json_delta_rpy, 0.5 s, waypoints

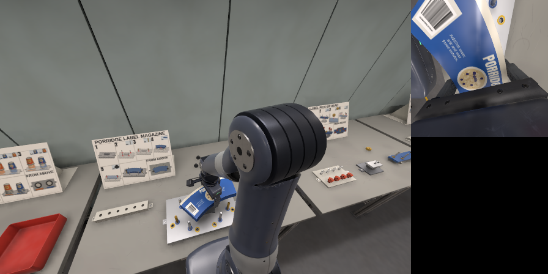R 339 31 1001, 0 -1 -100, 95 30 0, 97. Base. Head -14 39. Camera 24 132 1623, 75 -19 -63, -25 -97 0

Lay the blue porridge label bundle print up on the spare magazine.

{"arm": {"position": {"x": -9.1, "y": 42.1, "z": -4.2}, "rotation": {"roll": 0.2, "pitch": -0.2, "yaw": -16.8}, "grip": 0.79}, "base": {"forward": 0.1, "left": -0.2, "turn_left": 0.0}}
